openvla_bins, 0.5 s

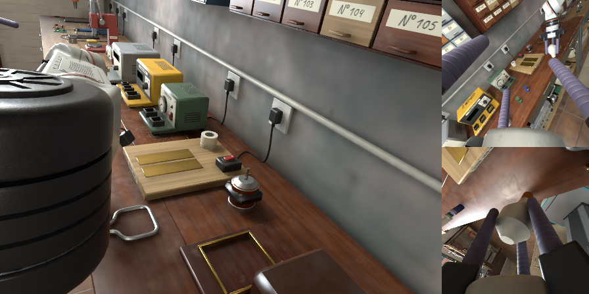R -299 34 683, -25 63 74, 62 68 -38, 59. L -573 -354 780, 93 31 -18, -35 66 -67, 116. Camera 478, 13 -87 -47

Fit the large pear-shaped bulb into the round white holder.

133 92 109 128 128 128 99 128 128 128 128 128 128 255
